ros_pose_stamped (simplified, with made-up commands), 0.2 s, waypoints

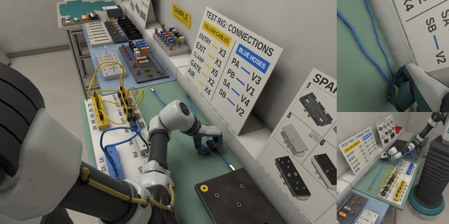R 379 -524 850, -32 -23 -92, 57 -82 1, 1, tips 18 35 106, 19 58 107, 6 43 74, -10 40 66, -22 39 59. Base. Camera -151 -354 1480, 77 -4 -64, -5 -100 0
pose: {position: {x: 0.3793, y: -0.5235, z: 0.8497}, orientation: {x: 0.935, y: 0.292, z: -0.191, w: 0.064}}
gripper: {position: 0.0010}
thumb: {thumb_x: 0.0177, thumb_y: 0.0345, thumb_z: 0.1057}
index: {index_x: 0.0186, index_y: 0.0577, index_z: 0.1073}
middle: {middle_x: 0.0061, middle_y: 0.0432, middle_z: 0.0738}
ring: {ring_x: -0.0101, ring_y: 0.0400, ring_z: 0.0658}
little: {little_x: -0.0216, little_y: 0.0392, little_z: 0.0589}
base: {forward: 0.0000, left: 0.0000, turn_left: 0.000}

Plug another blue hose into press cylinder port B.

pose: {position: {x: 0.3796, y: -0.5237, z: 0.8670}, orientation: {x: 0.935, y: 0.293, z: -0.191, w: 0.063}}
gripper: {position: 0.0000}
thumb: {thumb_x: 0.0199, thumb_y: 0.0529, thumb_z: 0.0954}
index: {index_x: 0.0220, index_y: 0.0402, index_z: 0.0965}
middle: {middle_x: 0.0061, middle_y: 0.0433, middle_z: 0.0685}
ring: {ring_x: -0.0100, ring_y: 0.0399, ring_z: 0.0605}
little: {little_x: -0.0202, little_y: 0.0393, little_z: 0.0549}
base: {forward: -0.0002, left: -0.0003, turn_left: 0.000}
